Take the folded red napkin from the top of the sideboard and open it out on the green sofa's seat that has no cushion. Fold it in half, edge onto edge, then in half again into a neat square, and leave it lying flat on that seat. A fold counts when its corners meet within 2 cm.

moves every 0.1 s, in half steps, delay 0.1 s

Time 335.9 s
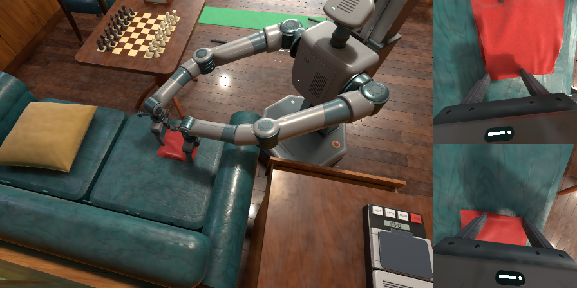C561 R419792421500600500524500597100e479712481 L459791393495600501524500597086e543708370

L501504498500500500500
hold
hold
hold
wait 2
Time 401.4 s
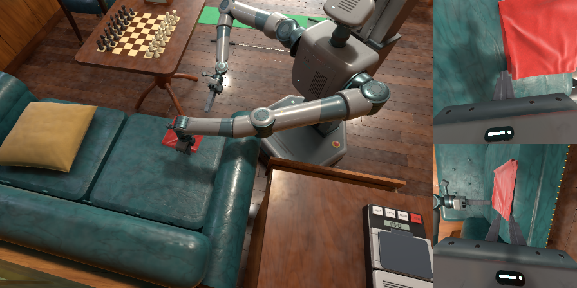C561 R476781454466542416516591539023e514710582 L453787391496600502537500593000e540708385

hold
hold
hold
L504502501
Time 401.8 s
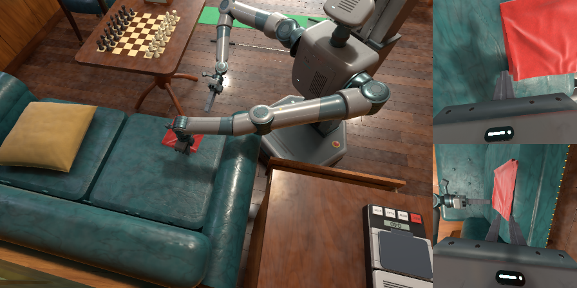C561 R477781454466542416516591539023e514710582 L452787391495600501537500593000e540708386

L506506502
L506512505
L506516505
L506516505
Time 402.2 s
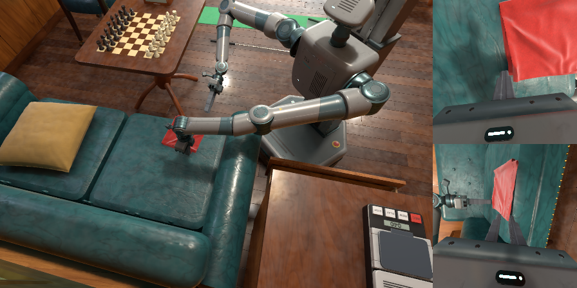C561 R477781454466542416516591539023e514710582 L452789392495600501537500593000e540709387

L506514505
L506508502
L504506501
L504504501
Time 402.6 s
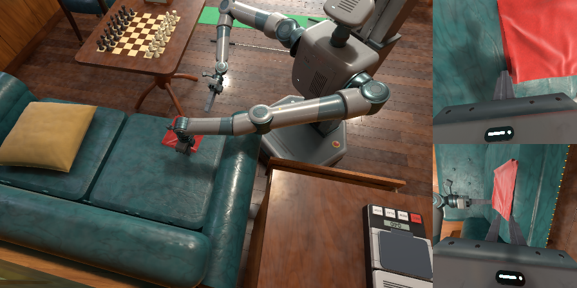C561 R477781454466542416516591539023e514710582 L452791392495600501537500593000e540710389

L504502501
hold
L506500499
hold
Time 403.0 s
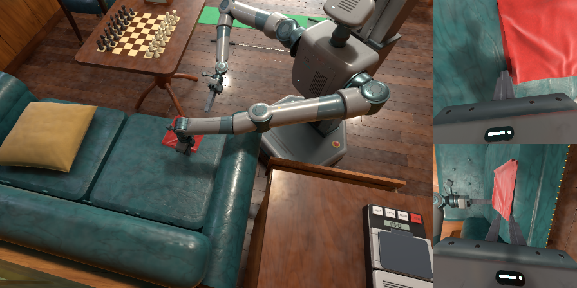C561 R477781454466542416516591539023e514710582 L452792392495600501537500593000e540711391

hold
hold
R491494495507500498500 L507500495
R482492490511500496500 L506500492
R476486485518502494500 L507500488
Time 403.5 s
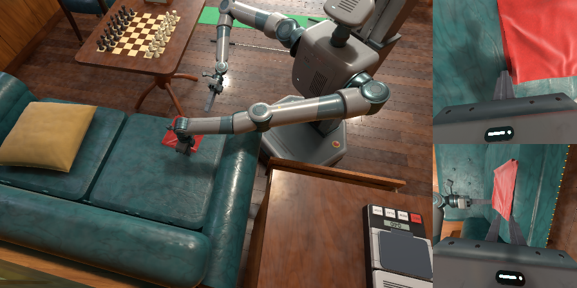C561 R475781453467544417516590541023e513709581 L452792392495600501537500593000e540711391

R474486484519500492500 L509500486
R473486483522500492500 L510500485
R470486483523500491500e460462464 L508500484
R466486482526500490500e455458458 L508500481
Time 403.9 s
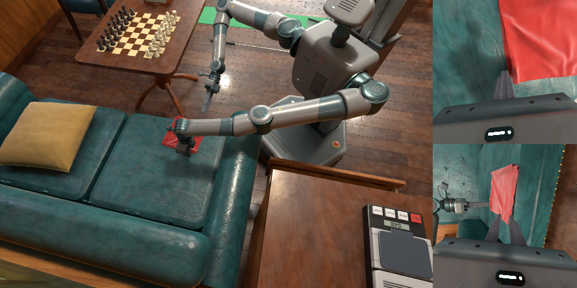C561 R471779451468553421519585549023e507703577 L453792390495600501537500593000e540710386

R463484482530500489500e449452448 L508500481
R458482478534500487500e443444437 L509500476
R454482475536500485500e439442426 L509500474e500500490
R452488473536500485500e435446418 L509500474e506498474
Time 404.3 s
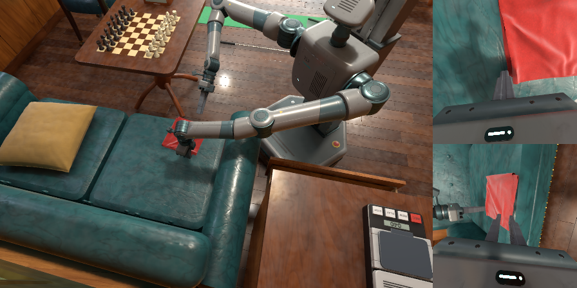C561 R465777448471566431524575562023e499695568 L453792387495600502537500593000e541710383

R452498471533500485500e441458415 L509500476e506500474
R453504469530500489500e446474414 L509500476
R454508467527500489500e451482415 L509500476
R454512467526500490500e453480412 L509500479
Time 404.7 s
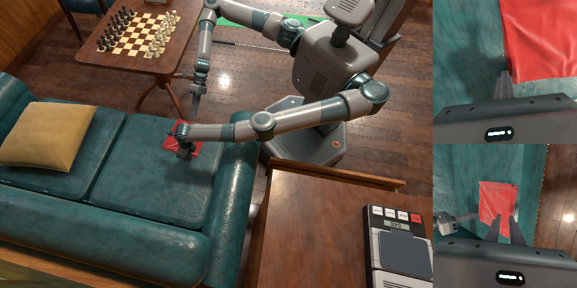C561 R456777443478581445530559575023e491690556 L454792383495600502537500593000e541709378

R453514469526500490500 L509500479
R453512469526500490500 L509500479
R453510469526502490500 L509500479
R459508471523502491500 L510500482
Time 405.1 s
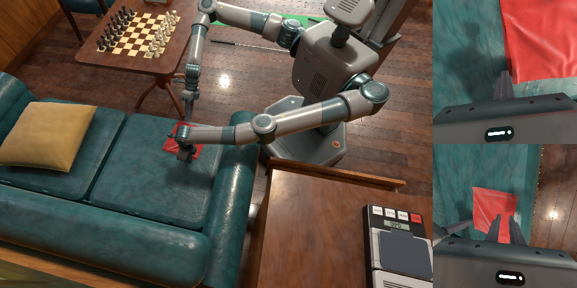C561 R449779438482588456532548582023e484686541 L455792381495600502537500593000e542709375

R466506475519500492500 L507500485
R480504483 L507500488
R489500491
hold
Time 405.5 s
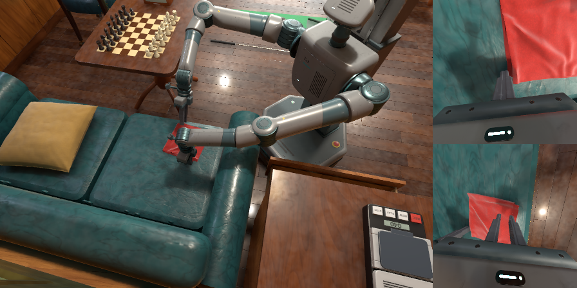C561 R444781435486592465534538586023e481685532 L455792379495600502537500593000e543709373

hold
hold
R504504498502502501500
R507512498
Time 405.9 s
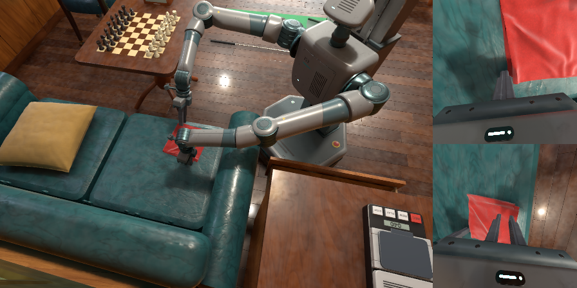C561 R443781435486593465534538586023e481685532 L455792378495600502537500593000e543709373

R513524497500504500500
R515530497500506500500
R514532499
R513528497500504500500e496510489
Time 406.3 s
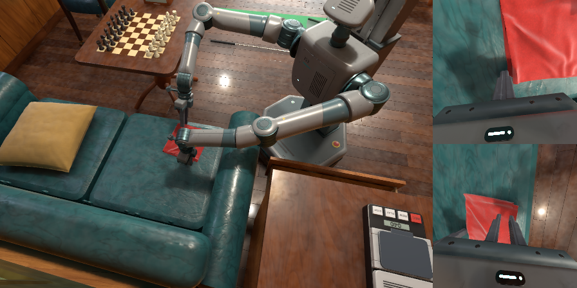C561 R445785434485593466537537585023e480687531 L455792378495600502537500593000e543709373

R507520498
R504514498
hold
hold
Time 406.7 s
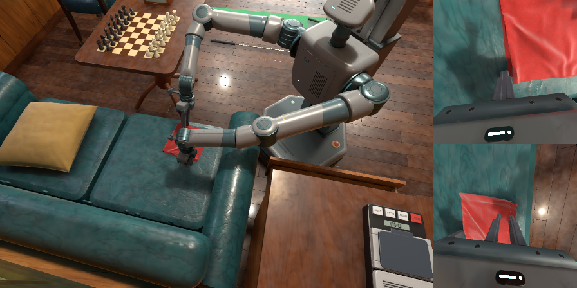C561 R446788434485593466537537585023e480688530 L455792378495600502537500593000e543709373

hold
hold
R503498500
hold
R506498499
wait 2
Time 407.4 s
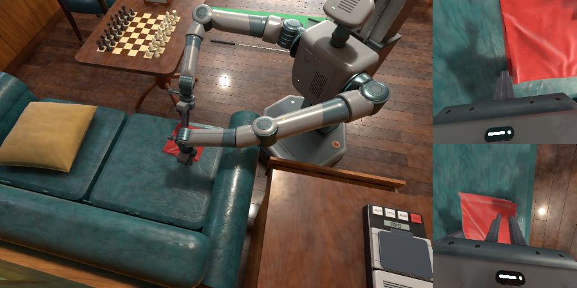C561 R446789434485593466537537585023e480688530 L455792378495600502537500593000e543709373

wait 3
R500500500
R500502500
R502504501
R503504500
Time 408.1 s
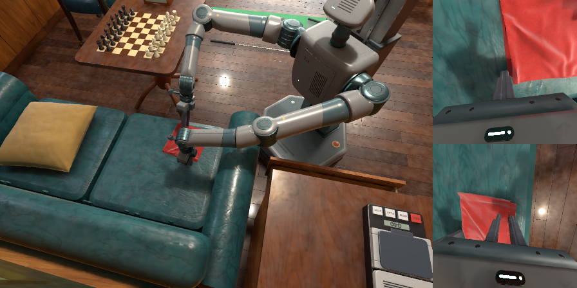C561 R446789434485593466537537585023e480688530 L455792378495600502537500593000e543709373

R503504500
hold
R503504500
hold
hold
R503502500
hold
R501500498
R501498498
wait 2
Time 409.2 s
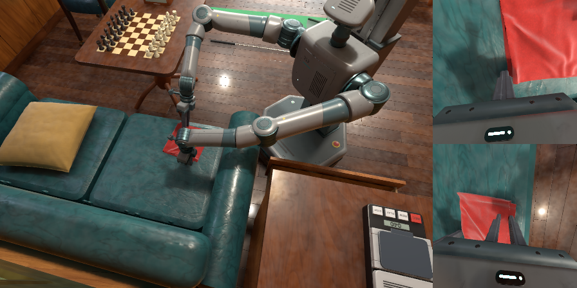C561 R446790434485593466537537585023e480688530 L455792378495600502537500593000e543709373

R500498500
R499498502
R495498503
R492498504
R491498505
R488498505
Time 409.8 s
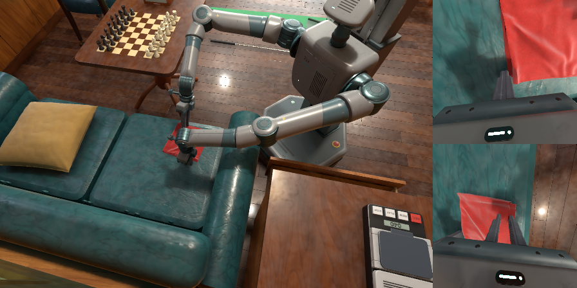C561 R445790435485593466537537585023e480689530 L455792378495600502537500593000e543709373

R488498505
R488498505
R492498504
R495498503
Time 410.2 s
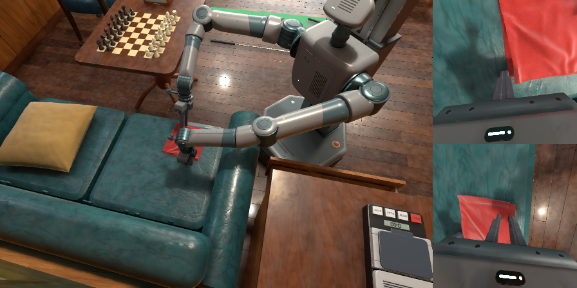C561 R443790435485593466537537585023e480689530 L455792378495600502537500593000e543709373

R496498502
hold
hold
hold
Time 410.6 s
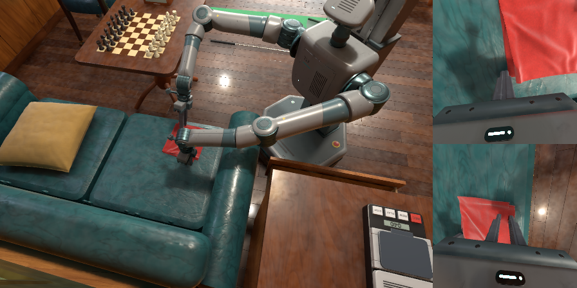C561 R442790436485593466537537585023e480689530 L455792378495600502537500593000e543709373

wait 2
R503492500
R501484498
R501472496
R497466487
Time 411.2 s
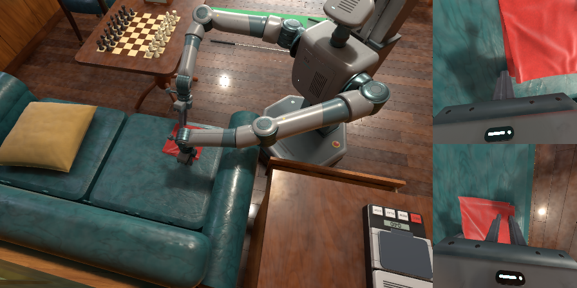C561 R442788436485593466537538585023e480688531 L455792378495600501537500593000e543709373

R489468463500498500500e492484465
R482476434500496500500
R472482405502494501500
R468488391502492501500
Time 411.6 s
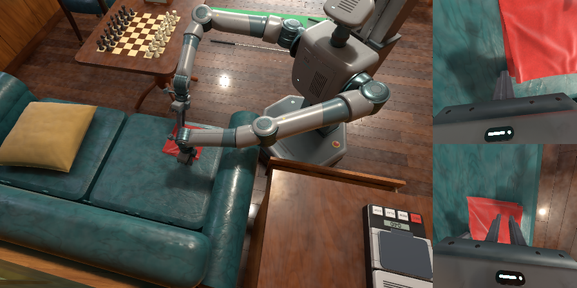C561 R439784425486593466536537586023e479686523 L455792378495600502537500593000e543709373

R464490383502492501500
R464492380499492502500
R464490377499492502500e494528376
R466492381499492502500e499528375
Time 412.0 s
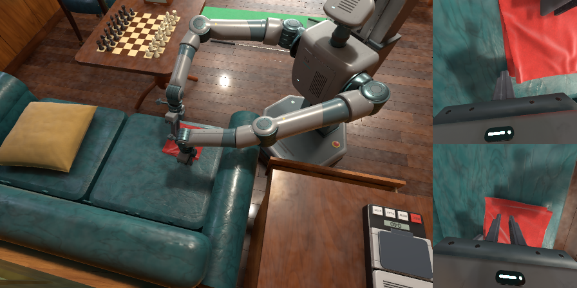C561 R434783409487593465532537587023e476690505 L455792378495600501537500593000e543709373

R468496391499492502500e504528379
R471504406
R476510428
R484518448
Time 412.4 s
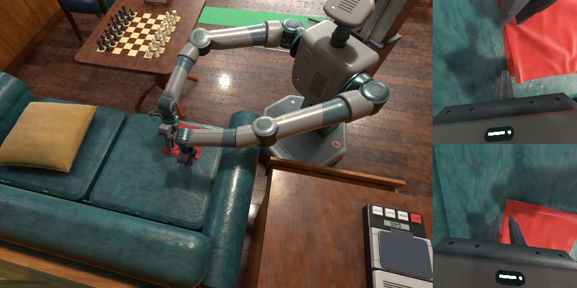C561 R429783393489593465529537588023e477694487 L455792378495600502537500593000e543709373

R490520468
R496520483
R498516493
R500512497
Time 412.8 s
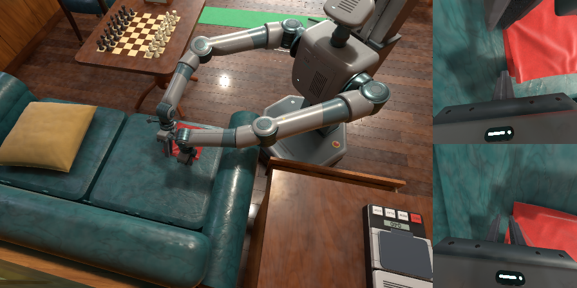C561 R427787389488593464529537588023e478697482 L455792378495600502537500593000e543709373

hold
hold
R502500501
hold
hold
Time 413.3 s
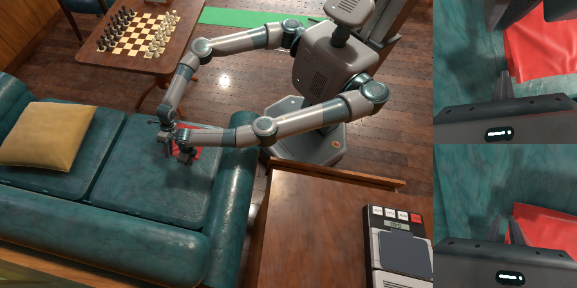C561 R427788389488593464529538588023e478698482 L455792378495600502537500593000e543709373

hold
R503498503
R505498504
R506498508
R506500508
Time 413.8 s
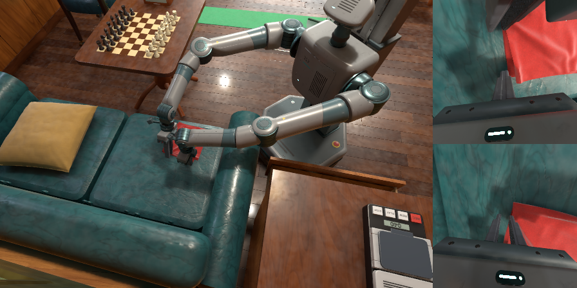C561 R427788390488593464529538588023e478698483 L455792378495600502537500593000e543709373

R506502508
R505502504
R503504503
hold
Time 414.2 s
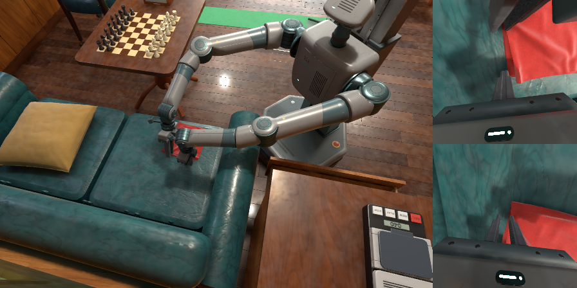C561 R428789390488593464529538588023e478698484 L455792378495600502537500593000e543709373

R503502500
R503500500
R503500500
hold
hold
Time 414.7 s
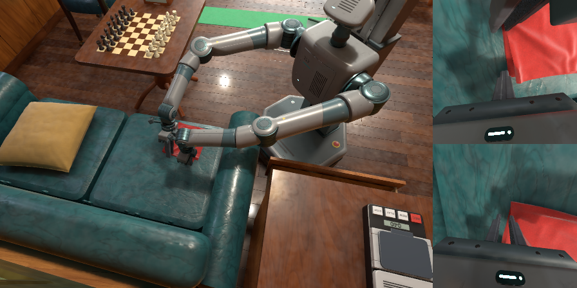C561 R428789391488593464529538588023e478699484 L455792378495600501537500593000e543709373

hold
R500498500
R499498502
R496498502
R493498502
R490498502
R489498501
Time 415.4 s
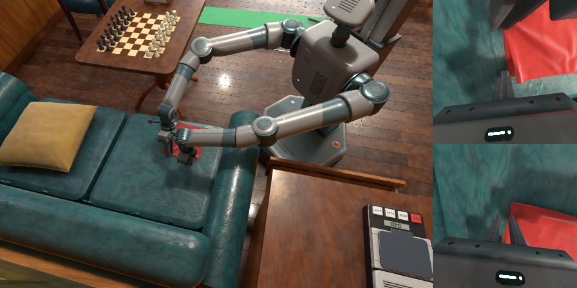C561 R427789391488593464529538588023e478699484 L455792378495600501537500593000e543709373

R489498501
R492498501
R492498501
hold
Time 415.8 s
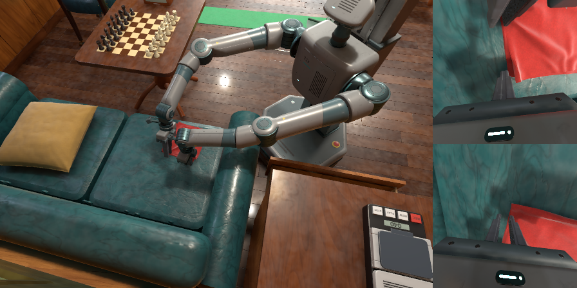C561 R425789391488593464529538588023e478700483 L455792378495600501537500593000e543709373

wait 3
L504496498
L504490498
L504478495
L507466498498500499500
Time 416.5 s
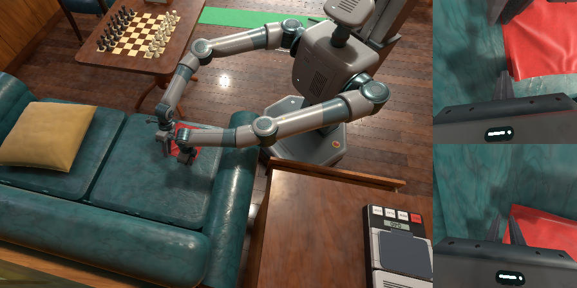C561 R424789391488593464529538588023e478700483 L455791378495600501537500593000e543708373

L517462514500500497500
L531466538498500496500
L549476569499502494500
L565484595498502493500e508476465
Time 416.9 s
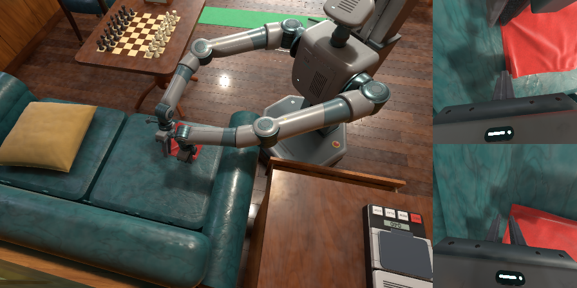C561 R424789391488593464529538588023e478700483 L458786382497600500537501593000e544704368

L573490612498504493500e506476477
L577492620e502476488
L579494622498504493500e500482503
L575494619e492488516
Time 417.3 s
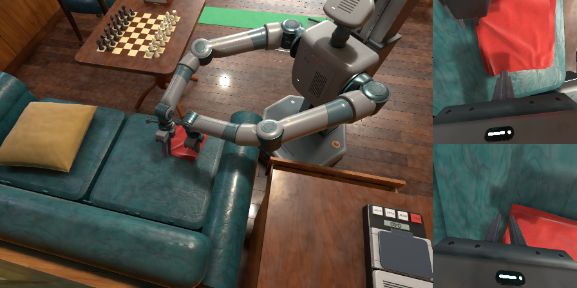C561 R424789391488593464529538588023e478700483 L468785398499600499539501592000e545700364

Re502504491 L567502604499502494500e488498524
L554508586499502494500
L540518561
L527524546501502496500
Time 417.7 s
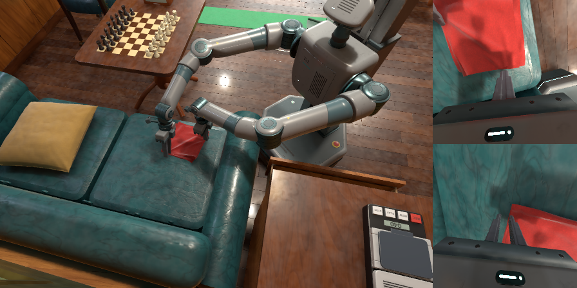C561 R424789391488593464529538588023e478700482 L478785414502600498540501592000e544699367

L519526531
L512522520
hold
hold
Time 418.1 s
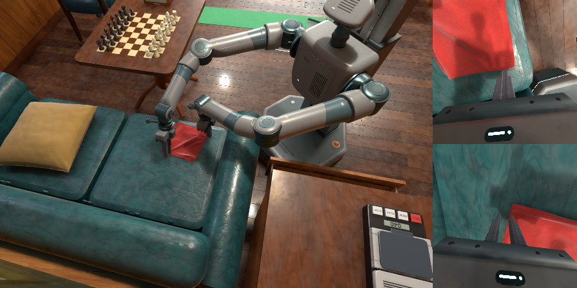C561 R424789391488593464529538588023e478700482 L481789419504600498540500591000e543702369

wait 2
L502500501
hold
L503502500
L503504500
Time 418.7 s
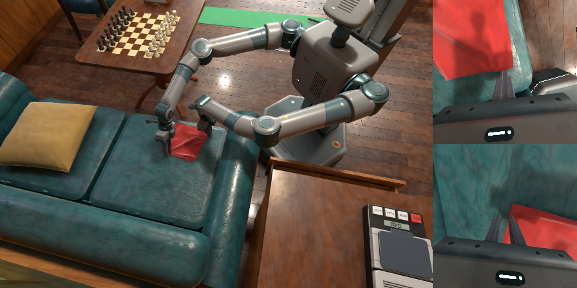C561 R424789391488593464529538588023e478700482 L481790420504600498540500591000e543702369

L503504500
L503504500
L503504500
L503504500
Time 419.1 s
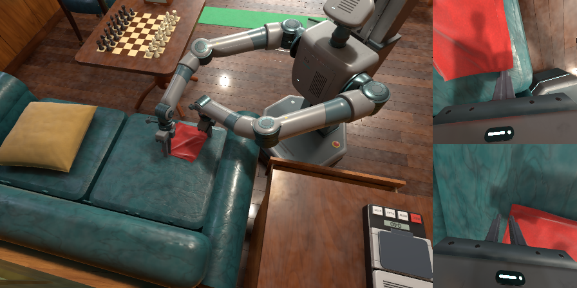C561 R424789391488593464529538588023e478700482 L481791420504600498540500591000e543703369

L501504498
hold
L501502498
hold
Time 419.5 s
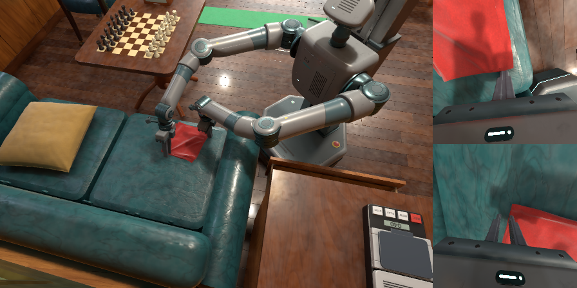C561 R424789391488593464529538588023e478700482 L481792420504600498540500591000e543703369

hold
R500498500
R497498500
R493498502
R490498502
R489498504
R490498502
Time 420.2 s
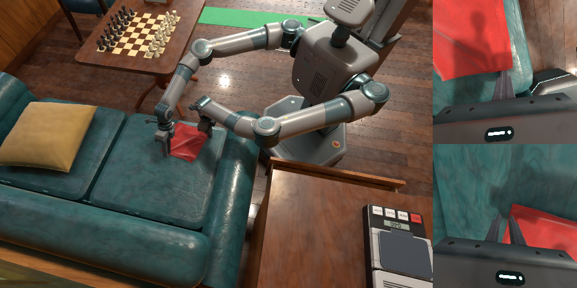C561 R423789391488593464529538588023e478700482 L481792420504600498540500591000e543703369

R493498502
R493498502
hold
hold
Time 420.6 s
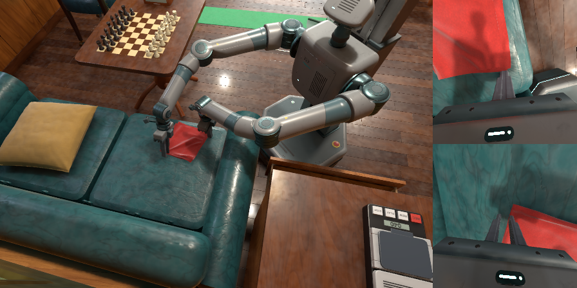C561 R422789392488593464529538588023e478701481 L481792420504600498540500591000e543703369

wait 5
R500498500
hold
hold
hold
R500498500
R499498502
R495498503
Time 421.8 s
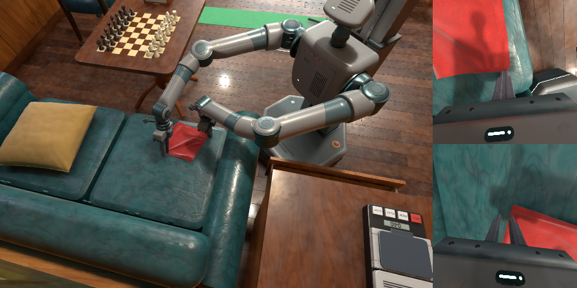C561 R421789392488593464529538588023e478701481 L481792420504600498540500591000e543703369

R492498504
R492498504
R492498504
R493498502
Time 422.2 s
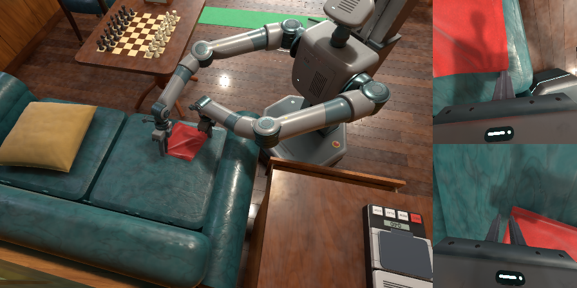C561 R420789392488593464529538588023e478702481 L481792420504600498540500591000e543703369

R493498502
hold
hold
hold
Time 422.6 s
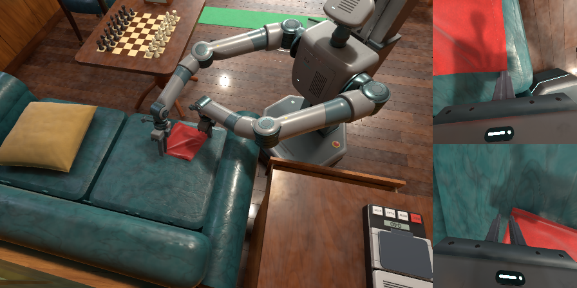C561 R419789393488593464529538588023e478702480 L481792420504600498540500591000e543703369

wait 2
L503496500
L503492500
L503482500
L501474498
L498468490
L494468479500502500500
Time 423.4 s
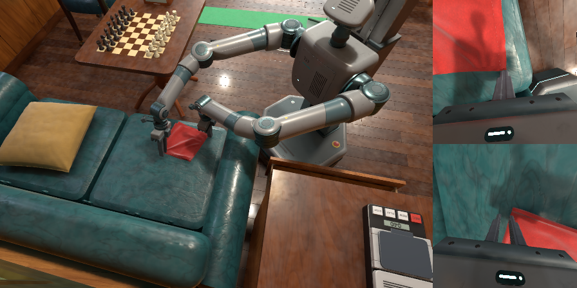C561 R419789393488593464529538588023e478702480 L481789419504600498540500591000e543702368

L485468459500504500500
L478470438500506500500e507484479
L473470423500508500500
L472472420499508502500
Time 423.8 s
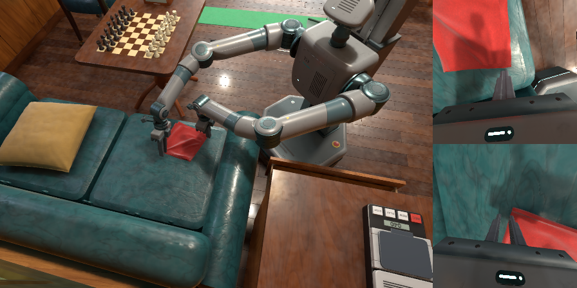C561 R419789393488593464529538588023e478702480 L479785413504600498542500591000e544699365

L475476430500508503500
L480480442
hold
L495492481500502500500
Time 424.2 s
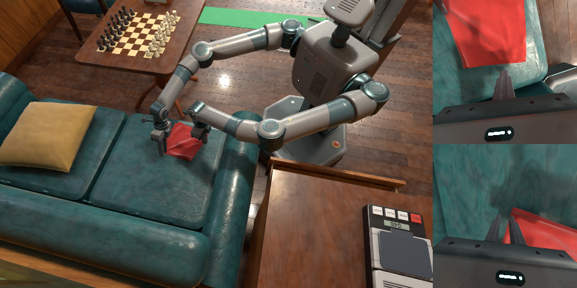C561 R419789393488593464529538588023e478702480 L474781402503600498546500589000e545697361

hold
hold
hold
hold
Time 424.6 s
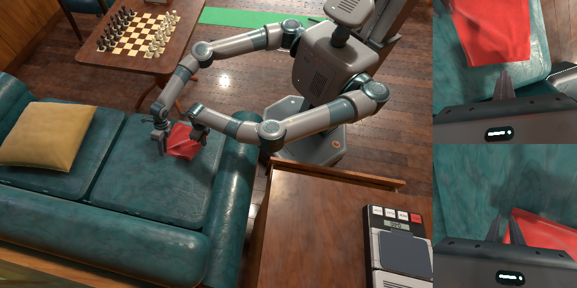C561 R419789393488593464529538588023e478702480 L474781401503600498546500589000e545697361

R503492500 L502498501
R503484500
R503472500
R503462503503500500514
R503462515508502496500
